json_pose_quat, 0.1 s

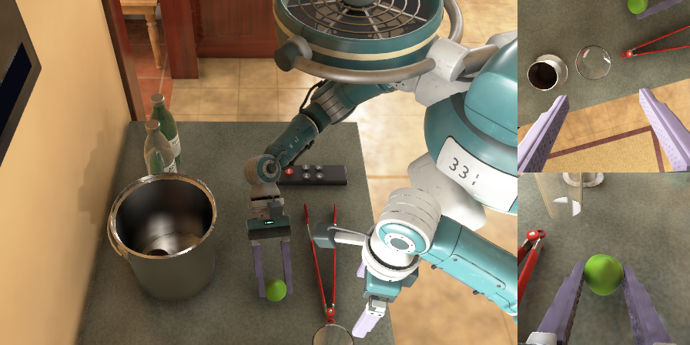R 343 -191 38, 49 64 -59, 80 -60 0, 40. L 350 -18 248, -2 -10 -99, -82 -57 7, 80. Camera 703 122 946, -46 -46 -76, -71 71 0
{"right": {"position": [0.343, -0.191, 0.038], "rotation": [0.202, -0.798, -0.398, -0.406], "gripper": 0.040}, "left": {"position": [0.350, -0.018, 0.248], "rotation": [0.049, 0.885, -0.463, 0.016], "gripper": 0.080}}

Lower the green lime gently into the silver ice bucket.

{"right": {"position": [0.343, -0.191, 0.068], "rotation": [0.202, -0.797, -0.398, -0.406], "gripper": 0.035}}
